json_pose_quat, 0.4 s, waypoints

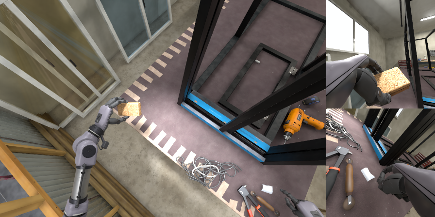R 24 -630 54, 9 1 -100, 99 13 9, 0, tips 33 78 95, 26 111 121, 5 40 64, -11 38 58, -27 36 54. L 457 172 281, 47 -67 -57, -79 -4 -61, 57, tips 16 -10 125, 24 -82 125, 5 -82 126, -14 -82 122, -34 -76 110. Base. Camera 216 0 908, 36 0 -93, -1 -100 0
{"right": {"position": [0.024, -0.630, 0.054], "rotation": [0.031, 0.659, 0.751, 0.031], "gripper": 0.000, "thumb": [0.033, 0.078, 0.095], "index": [0.026, 0.111, 0.121], "middle": [0.005, 0.040, 0.064], "ring": [-0.011, 0.038, 0.058], "little": [-0.027, 0.036, 0.054]}, "left": {"position": [0.457, 0.172, 0.281], "rotation": [0.027, 0.553, -0.693, 0.461], "gripper": 0.057, "thumb": [0.016, -0.010, 0.125], "index": [0.024, -0.082, 0.125], "middle": [0.005, -0.082, 0.126], "ring": [-0.014, -0.082, 0.122], "little": [-0.034, -0.076, 0.110]}, "base": [0.000, 0.000, 0.000]}

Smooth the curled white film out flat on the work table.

{"right": {"position": [0.024, -0.631, 0.054], "thumb": [0.034, 0.079, 0.095], "middle": [0.005, 0.040, 0.063]}, "left": {"position": [0.424, 0.183, 0.232], "rotation": [0.095, 0.569, -0.744, 0.336], "gripper": 0.042, "thumb": [0.018, -0.028, 0.122], "index": [0.024, -0.071, 0.124], "middle": [0.005, -0.077, 0.124], "ring": [-0.015, -0.080, 0.121], "little": [-0.035, -0.076, 0.110]}}
